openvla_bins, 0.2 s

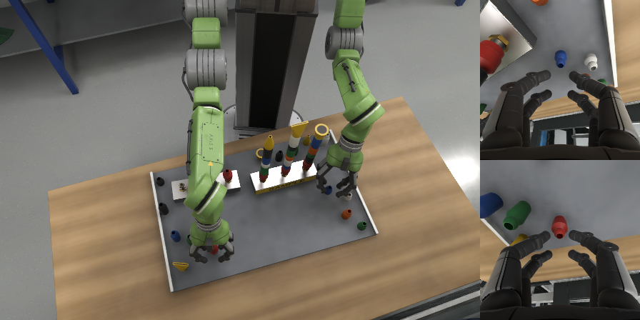R -72 244 915, 0 67 74, 100 -4 3, 28, tips 18 -22 146, 18 22 147, -18 21 146, -18 -21 146. L 263 77 989, -13 76 64, 96 26 -12, 28, tips 18 21 147, 18 -22 146, -18 -22 147, -18 21 147. Base. Camera 992, 1 -45 -89

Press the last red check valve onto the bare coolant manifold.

128 131 134 128 128 128 37 128 130 128 128 126 128 128 126 128 128 130 128 128 128 128 128 128 128 56 128 128 128 128 128 128 128 128 128 128 128 128 128 128 128
